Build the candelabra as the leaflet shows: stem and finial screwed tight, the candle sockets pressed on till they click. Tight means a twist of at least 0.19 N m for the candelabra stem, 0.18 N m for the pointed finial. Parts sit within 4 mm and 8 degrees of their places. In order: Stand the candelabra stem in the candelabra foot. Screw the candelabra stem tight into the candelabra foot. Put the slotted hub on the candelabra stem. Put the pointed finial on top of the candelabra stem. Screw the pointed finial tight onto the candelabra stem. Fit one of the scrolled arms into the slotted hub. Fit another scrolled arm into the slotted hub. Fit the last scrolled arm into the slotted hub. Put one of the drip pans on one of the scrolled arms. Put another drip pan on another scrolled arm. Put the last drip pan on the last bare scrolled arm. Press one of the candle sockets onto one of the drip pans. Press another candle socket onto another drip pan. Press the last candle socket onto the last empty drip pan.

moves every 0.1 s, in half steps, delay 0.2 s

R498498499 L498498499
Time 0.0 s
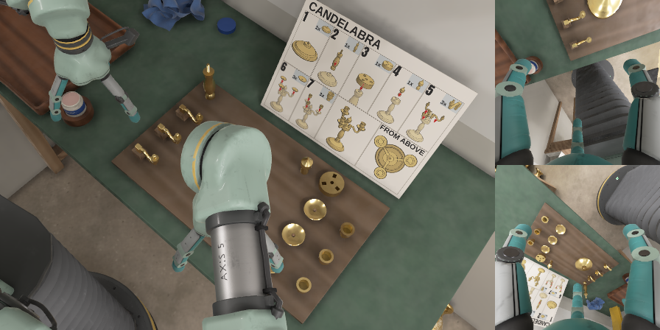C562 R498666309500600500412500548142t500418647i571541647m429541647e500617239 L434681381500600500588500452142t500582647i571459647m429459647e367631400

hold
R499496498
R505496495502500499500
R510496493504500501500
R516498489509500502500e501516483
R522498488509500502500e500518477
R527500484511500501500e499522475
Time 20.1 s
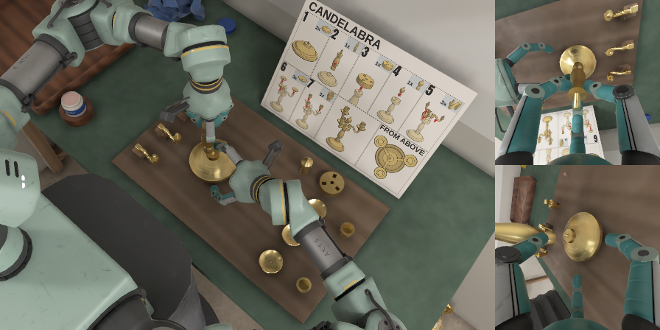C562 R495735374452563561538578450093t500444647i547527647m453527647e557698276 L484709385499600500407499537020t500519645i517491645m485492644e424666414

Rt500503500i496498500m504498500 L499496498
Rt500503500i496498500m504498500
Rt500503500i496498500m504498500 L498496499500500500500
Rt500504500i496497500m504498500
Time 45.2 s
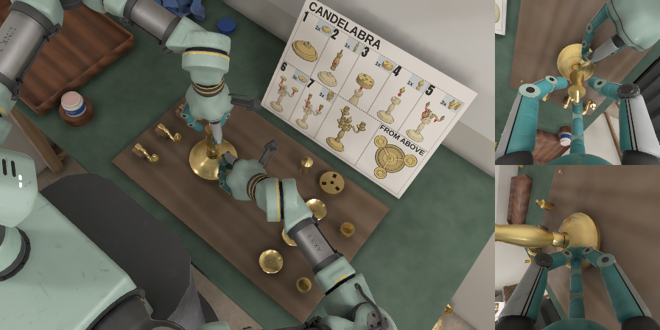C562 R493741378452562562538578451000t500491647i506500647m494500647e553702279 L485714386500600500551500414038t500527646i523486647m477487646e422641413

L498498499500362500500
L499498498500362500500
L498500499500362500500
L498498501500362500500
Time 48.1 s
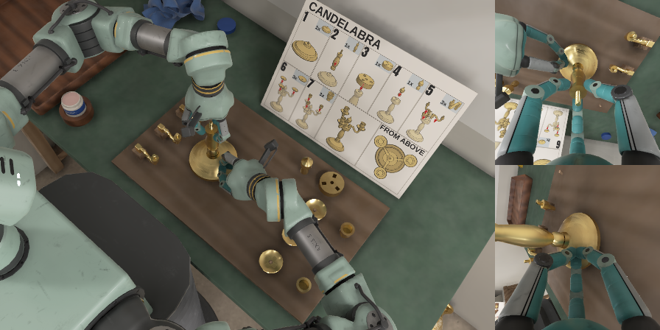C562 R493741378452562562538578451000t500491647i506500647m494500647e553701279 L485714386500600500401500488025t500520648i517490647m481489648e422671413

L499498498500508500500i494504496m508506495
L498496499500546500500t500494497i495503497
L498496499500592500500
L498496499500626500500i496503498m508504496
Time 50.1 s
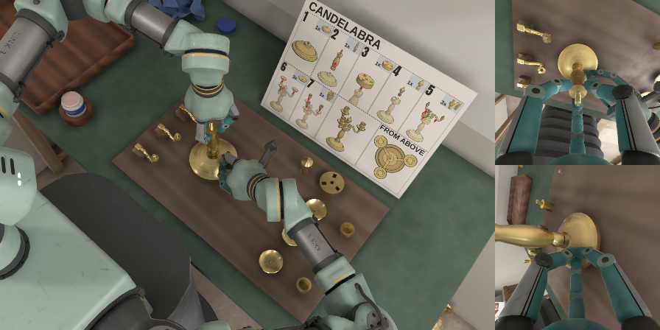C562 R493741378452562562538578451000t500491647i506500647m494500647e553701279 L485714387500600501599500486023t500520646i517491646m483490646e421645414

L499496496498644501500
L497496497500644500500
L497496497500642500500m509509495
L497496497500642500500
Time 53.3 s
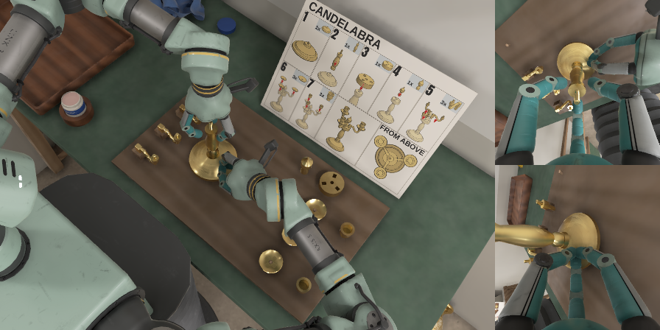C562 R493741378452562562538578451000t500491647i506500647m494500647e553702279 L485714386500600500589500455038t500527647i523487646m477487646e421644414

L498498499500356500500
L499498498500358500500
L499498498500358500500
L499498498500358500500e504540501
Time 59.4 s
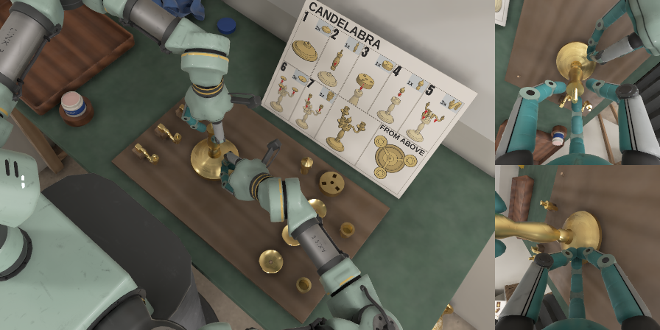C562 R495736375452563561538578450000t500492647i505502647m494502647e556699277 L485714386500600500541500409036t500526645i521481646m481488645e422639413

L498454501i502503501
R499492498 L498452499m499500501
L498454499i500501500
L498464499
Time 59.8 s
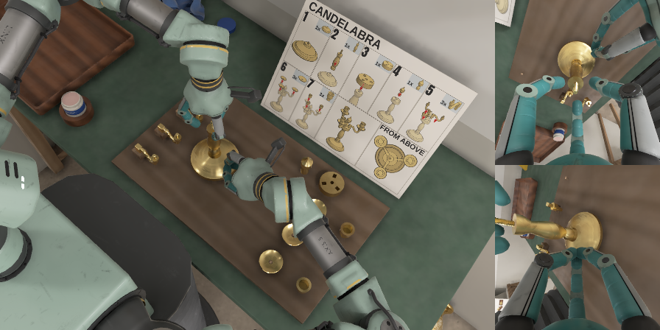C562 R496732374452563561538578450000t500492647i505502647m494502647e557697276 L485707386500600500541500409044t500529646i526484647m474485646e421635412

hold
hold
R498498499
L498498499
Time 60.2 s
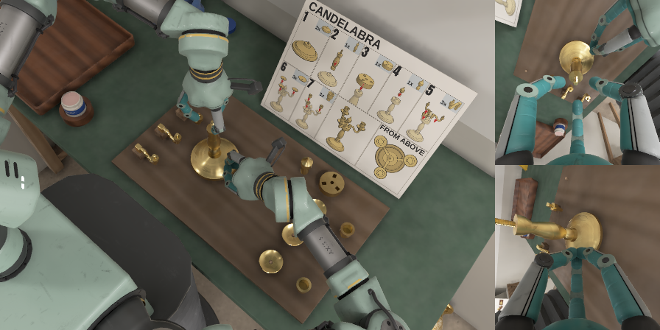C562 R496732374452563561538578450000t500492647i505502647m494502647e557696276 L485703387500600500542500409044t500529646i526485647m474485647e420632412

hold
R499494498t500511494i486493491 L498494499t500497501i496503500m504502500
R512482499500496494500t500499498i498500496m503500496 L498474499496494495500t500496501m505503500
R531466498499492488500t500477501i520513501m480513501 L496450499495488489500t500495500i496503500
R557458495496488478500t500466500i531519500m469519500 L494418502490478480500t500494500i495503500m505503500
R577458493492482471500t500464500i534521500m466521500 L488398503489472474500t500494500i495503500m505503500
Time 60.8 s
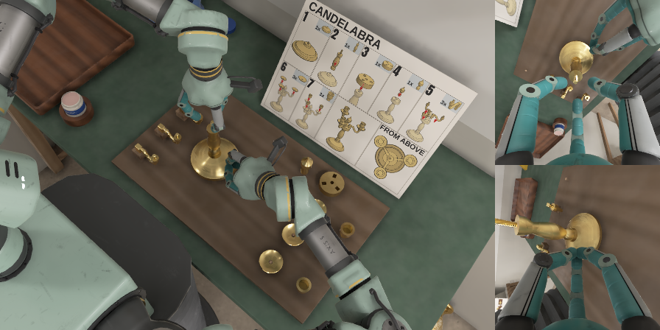C562 R499730374453564560541577451005t500486646i508504646m492504646e558694276 L485700386503600499544498410035t500525647i522487647m478487647e418631412

R594462495488472458500i523514499m477514499 L473394508483464467500t500495500i495503500m505503500
R603464498483462447500i512507499 L456412512480462466500t500494500i495503500m505503500
R618468498480456443500 L438478517479466469500t500494500i495503500m505503500
R629472495478452444500 L433550521480470472500t500494500i495503500m505503500
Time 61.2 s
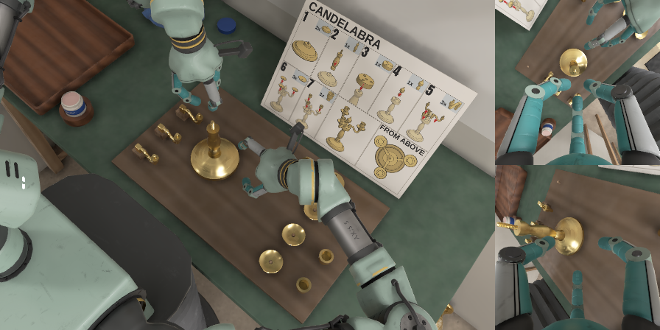C562 R514724373461577550564562455080t500451647i541524647m459524647e563679278 L482683387521598492559481421022t500518647i517491647m484490647e403628415

R631484493474448445500 L443608518478468473500t500494500i495503500m505503500
R624496492471446448500 L458632514473466470500t500494500i495503500m505503500
R614512491470446452500 L474642505468464467500t500494500i495503500m505503500
R601528490470450459500 L484644502466466468500t500494499i495503499m505503499
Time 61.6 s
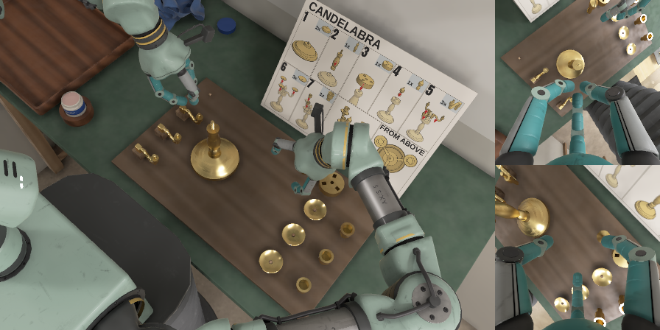C562 R537722371477593528591531471083t500450647i543525647m457525646e564663285 L473696391539591486567461437008t500511647i511494647m489494647e383645419

R583550493472454466500 L489644499467468470500i494503499m506503499
R566566498475460472500 L493640498470472473500t500496498i495503497m505503497
R541566499480468479500 L495628497473476478500t500486492i483510488m517510488
R520554498486478485500 L497608497478480481500t500476484i471517475m529517475
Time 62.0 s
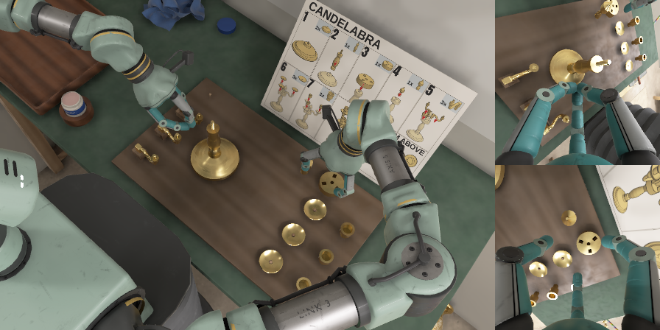C562 R553730370493599508600508495083t500450647i543525647m457525646e560658296 L472721391558578478568438461000t500507647i507496647m493496647e369668417

R508532498491486490500 L499578496484486486500t500470477i465520465m535520465
R501516498 L501554498489490491500
R499506498 L503534497t500471478i466520466
L507526496
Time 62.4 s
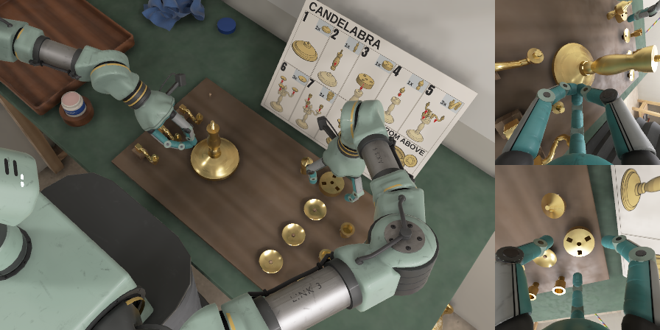C562 R556737370499600500600501506083t500450647i543525647m457525646e558660301 L472737391567570476565429475000t500505646i505496646m495496646e364680413

L507520494
L509518493e517506501
L505512495
hold
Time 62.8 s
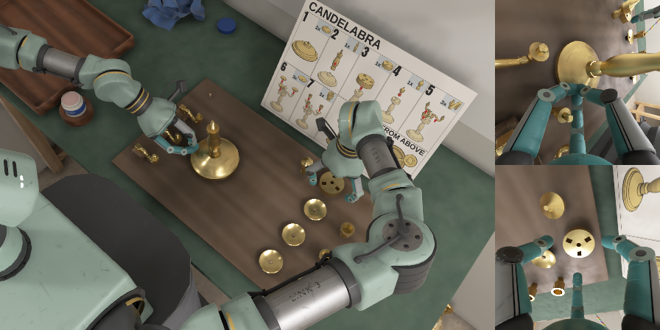C562 R556738370500600500600500506083t500450647i543525647m457525646e557660302 L473741391568569476565428476000t500504646i505496646m495496646e365683413

hold
hold
hold
hold
hold
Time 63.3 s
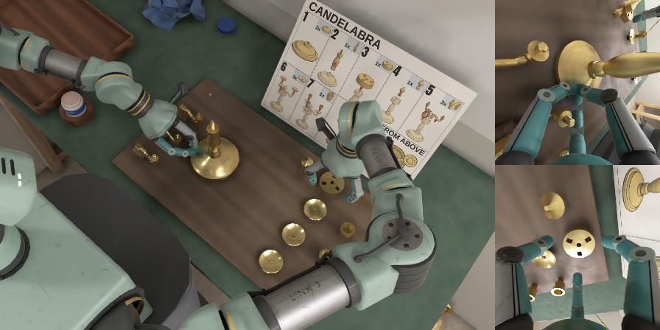C562 R556738370500600500600500506083t500450647i543525647m457525646e557660302 L473742391568569476565428476000t500505646i505497646m495496646e366683413

R501498496
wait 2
R497514505
R497530511
R495538512
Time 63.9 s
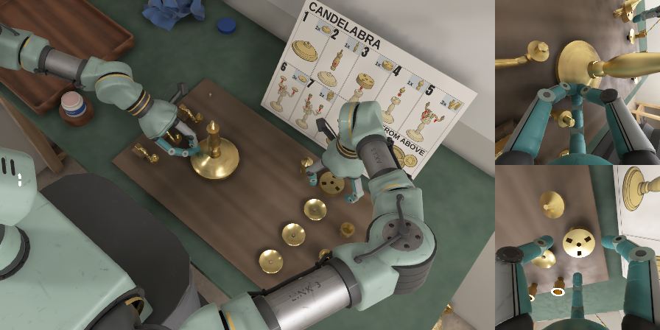C562 R556739370500600500600500506083t500450647i543525647m457525646e557660302 L473742390568569476565428476000t500505646i505497646m495496646e366683413

R497536505
R498524501
R499514498
hold
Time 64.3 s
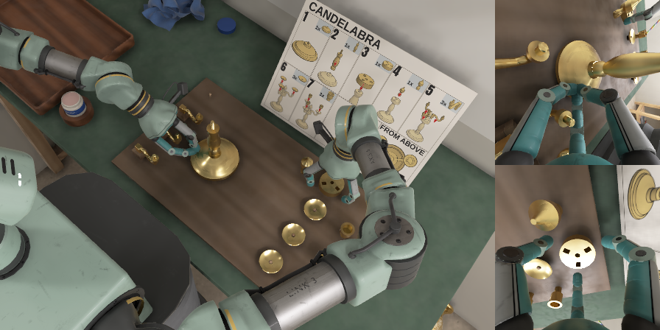C562 R556745372499600500600501506083t500450647i543525647m457525646e556664304 L473742391568569476565428476000t500505646i505497646m495496646e366683413

hold
hold
Rt500504500i496498500m504498500
Rt500512500i490494500m510494500
Rt500512500i490494500m510494500
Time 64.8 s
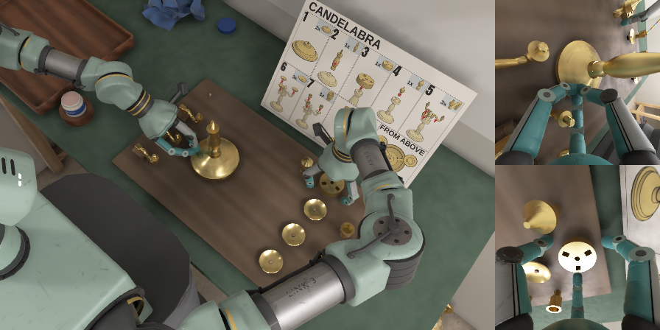C562 R556746372500600500600500506079t500453647i541524647m459524647e556665304 L473742391568569476565428476000t500505646i505497646m495496646e366683413

Rt500512500i490494500m510494500
Rt500511500i490494500m510494500
Rt500504499i495497499m505497499
Rt500509497i489493496m512493496
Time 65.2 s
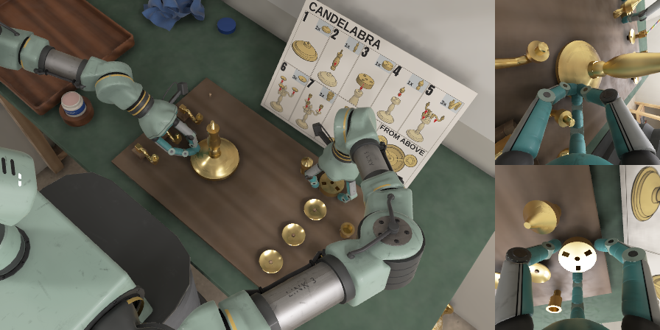C562 R555746372500600500600500506054t500465647i530517647m469518647e556665304 L473742391568569476565428476000t500505646i505497646m495496646e366683413

Rt500515494i481489492m520488492
Rt500516495i480489492m520488492
Rt500516495
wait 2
R499490498
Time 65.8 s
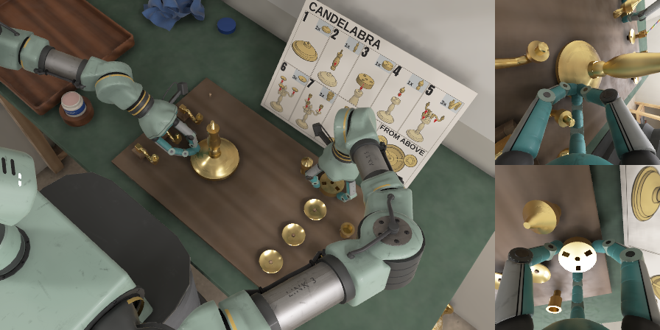C562 R556746372500600500600500506052t500466646i529517646m470517646e556665304 L473742391568569476565428476000t500505646i505497646m495496646e366683413

R499482498
R501472498
R501468496
R501466496
R499470496
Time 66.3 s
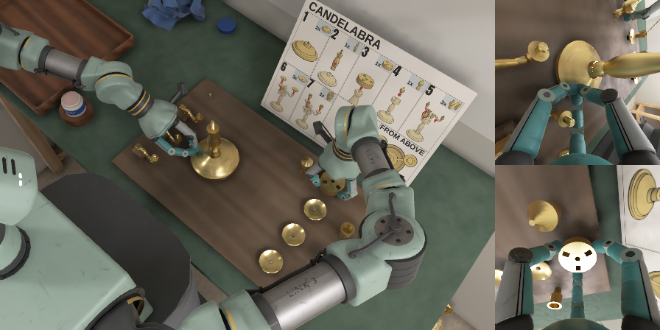C562 R556743372500600500600500506052t500466646i529517646m470517646e556663304 L473742391568569476565428476000t500505646i505497646m495496646e366683413

hold
hold
hold
R499494498
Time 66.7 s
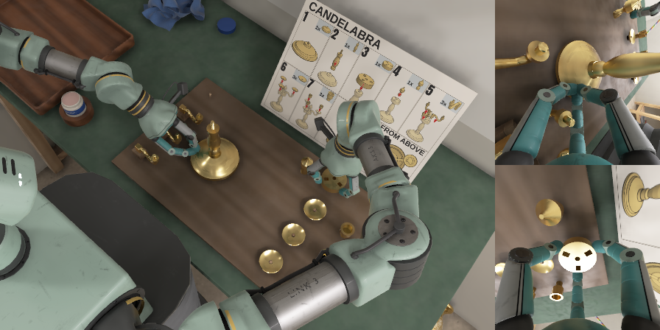C562 R556740372500600500600500506052t500466646i529517646m470517646e556661303 L473742391568569476565428476000t500505646i505497646m495496646e366683413

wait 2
R494472500500494500500
R484446502500490500500
R465414508500486500500
R443396510500482500500
R415386515500472500500
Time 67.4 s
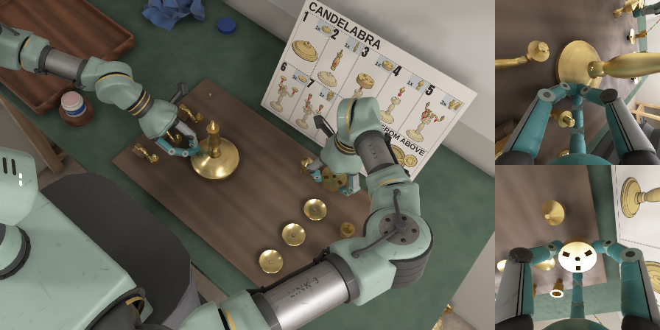C562 R554735372500600500600500509052t500466646i529517646m470517646e556656304 L473742391568569476565428476000t500505646i505496646m495496646e366683413

R393386517500460500500
R379394521500454500500
R373402523500454500500
R370408524500458500500
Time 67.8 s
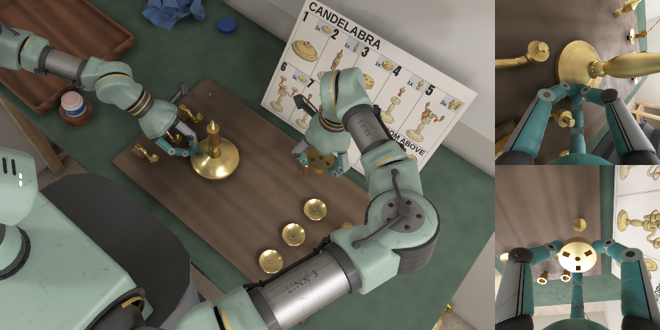C562 R540716375500600500596500527052t500467646i529517646m470517646e553644308 L473742391568569476565428476000t500505646i505496646m495496646e366683413

R366412525500460500500
R360416527500454500500
R358424527498448501500
R366446525498452501500
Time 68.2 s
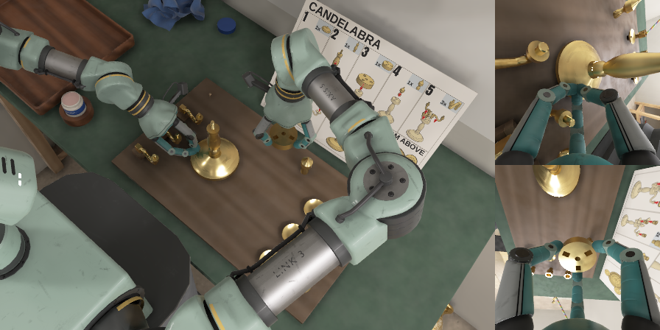C562 R517701380500600500586500551052t500467646i529517646m470517646e544633317 L473742391568569476565428476000t500505646i505497646m495496646e366683413

R382472523501464502500
R419500514501476502500
R454518507501484502500
R482520501
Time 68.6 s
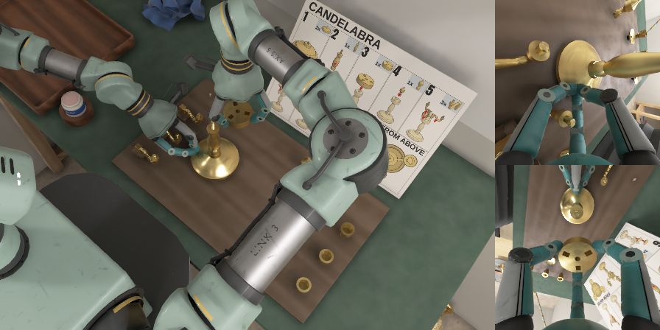C562 R495693385500600500570500571052t500467646i529517646m470517646e532628327 L473742391568569476565428476000t500505646i505496646m495496646e366683413

hold
R499504498502498499500
hold
R499498496t500515495i482488493m520488492
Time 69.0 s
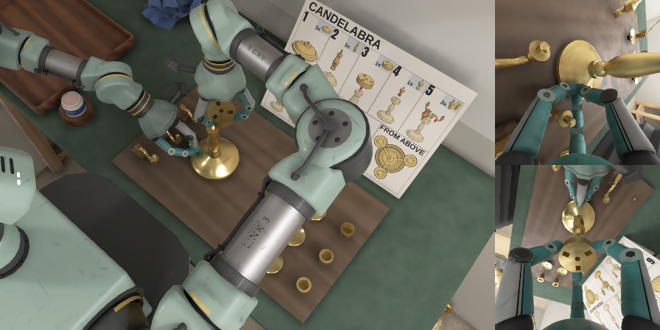C562 R491697386500600499566501575052t500467646i529517646m470517646e531630328 L473742391568569476565428476000t500505646i505496646m495496646e366683413

hold
hold
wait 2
R487508499
R476520503
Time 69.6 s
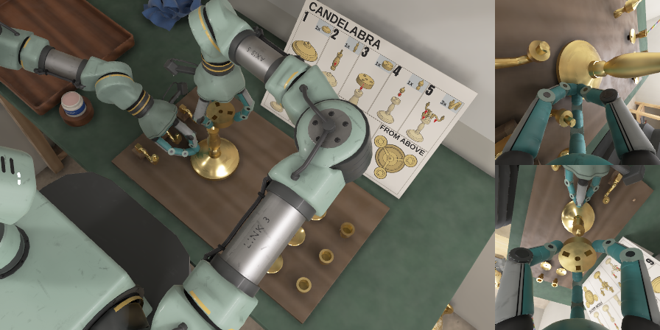C562 R491697386500600500566500575052t500466646i529517646m470517646e531630328 L473742391568569476565428476000t500505646i505496646m495496646e366683413

R471528506
R476526505
R488522501501500502500
R495518497
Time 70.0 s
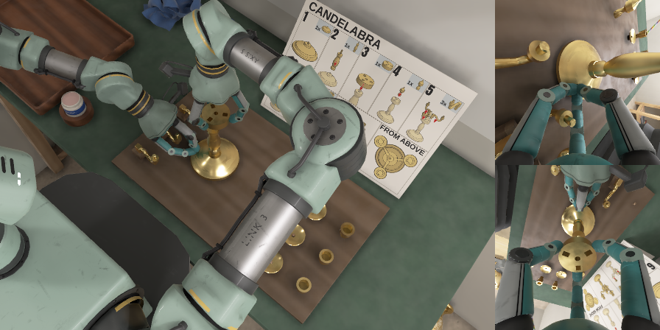C562 R487702387500600500566500575052t500466646i529517646m470517646e529633331 L473742391568569476565428476000t500505646i505496646m495496646e366683413

R501514496
R501510496500500500500
R501506498
hold
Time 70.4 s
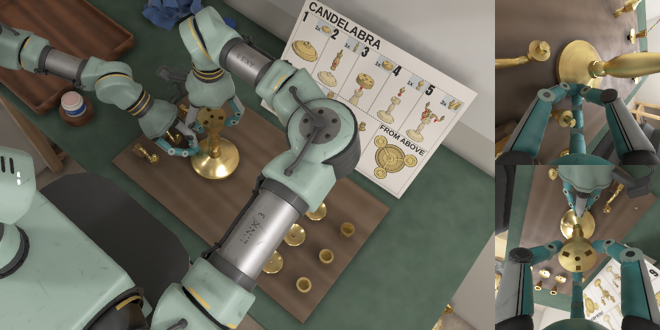C562 R486705387499600500566501575052t500466646i529517646m470517646e529636332 L473742391568569476565428476000t500505646i505496646m495496646e366683413

hold
hold
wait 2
R501506496
R501518496
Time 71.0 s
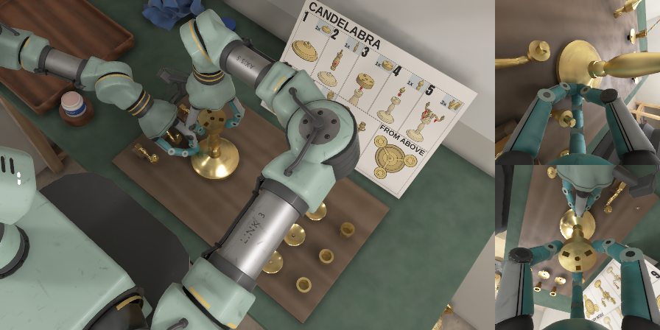C562 R486706387499600500566501575052t500466646i529517646m470517646e529636332 L473742391568569476565428476000t500505646i505496646m495496646e366683413

R501526496
R501524498
R501516498
hold
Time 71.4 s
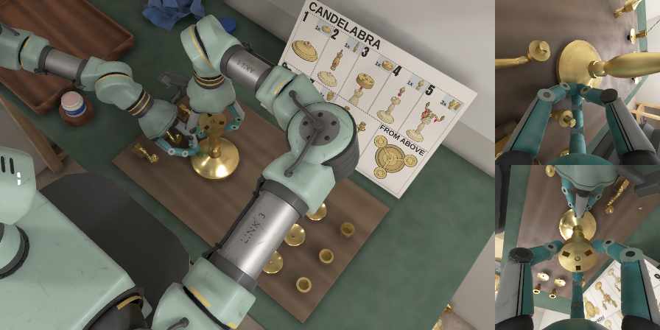C562 R486711387499600499566501575052t500466646i529517646m470517646e529639333 L473742391568569476565428476000t500505646i505496646m495496646e366683413

hold
R501502498t500511497i486492495m515491495
Rt500504499i495497499m505497499
Rt500499500i501500500m499500500
Rt500498500i502501500m498501500
R499500496t500497500i503502500m497502500
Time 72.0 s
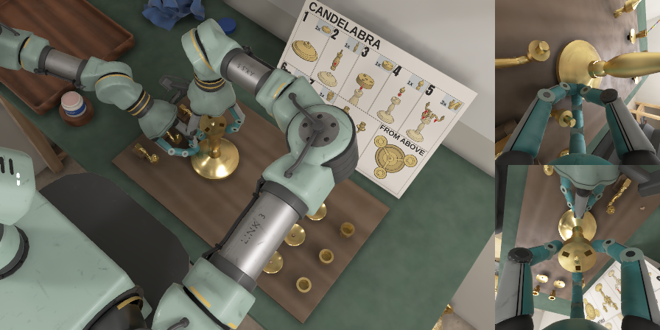C562 R486711387499600500566501575054t500465646i530517646m469517646e530640333 L473742391568569476565428476000t500505646i505496646m495496646e366683413

Rt500496500i503502500m497502500e501510502
Rt500495500i504503500m496503500
hold
hold
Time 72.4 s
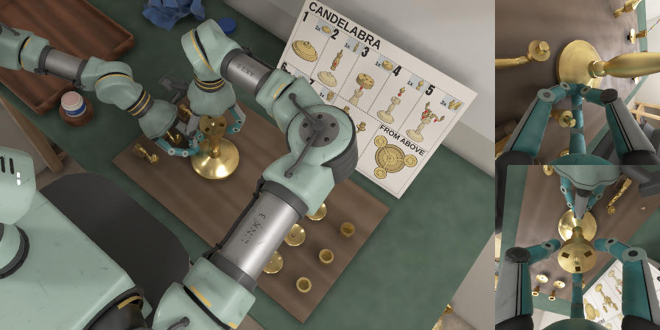C562 R486711387499600500566501575064t500460646i534519646m465520646e530640333 L473742391568569476565428476000t500505646i505496646m495496646e366683413

hold
Ri501501500
hold
R501494498
R501476498
R506456498
R525450493
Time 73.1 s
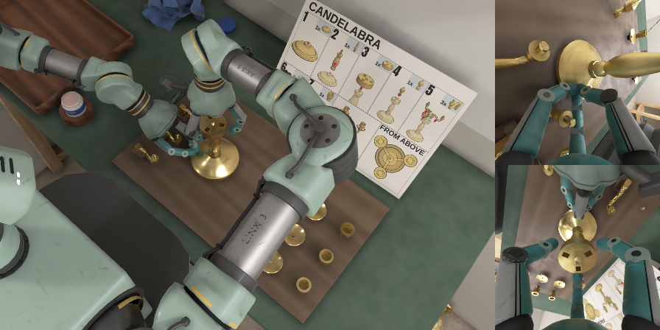C562 R486711387499600500566501575067t500458646i536521646m464521646e530640333 L473742391568569476565428476000t500505646i505496646m495496646e366683413

R553460487500502500500
R590490481500506500500
R622518476500508500500
R640542473500510500500
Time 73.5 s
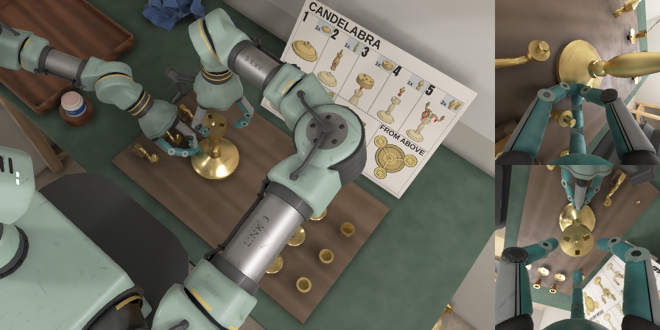C562 R494704386500600500567500575067t500458646i536521646m464521646e534636328 L473742391568569476565428476000t500505646i505496646m495496646e366683413

R644554472500508500500
R641560475500510500500
R637564476499510498500
R625562480
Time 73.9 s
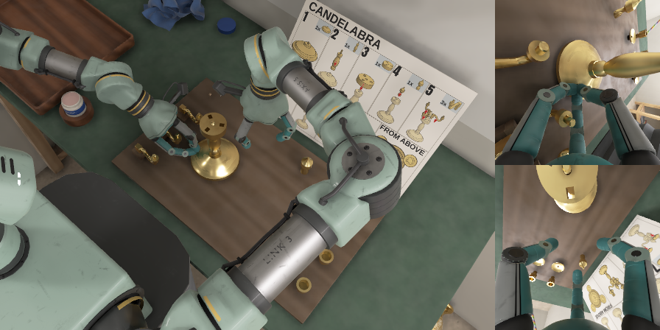C562 R518713382499600500571501571067t500458646i536521646m464521646e545641318 L473742391568569476565428476000t500505646i505496646m495496646e366683413

R607558483
R577548487502502499500
R549540490
R526526495
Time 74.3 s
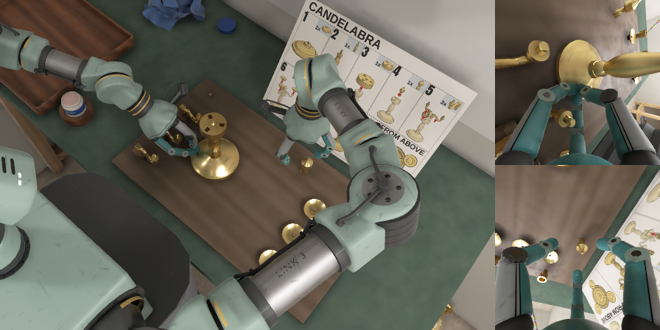C562 R537723380499600499573501568067t500458646i536521646m464521646e551648312 L473742391568569476565428476000t500505646i505496646m495496646e366683413

R512514497
hold
R501500498
hold
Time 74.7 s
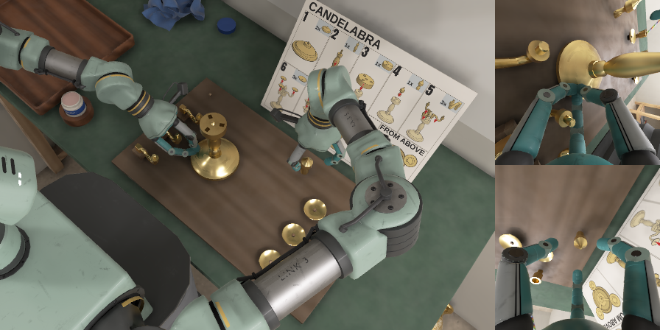C562 R541727379500600500573500568067t500458646i536521646m464521646e551650312 L473742391568569476565428476000t500505646i505496646m495496646e366683413

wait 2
R499512502t500508500i493496500m507496500
R498528507t500503500i496497500m504497500
R495542505t500514497i483490495m518490495
R496544501t500505500i496498500m504498500
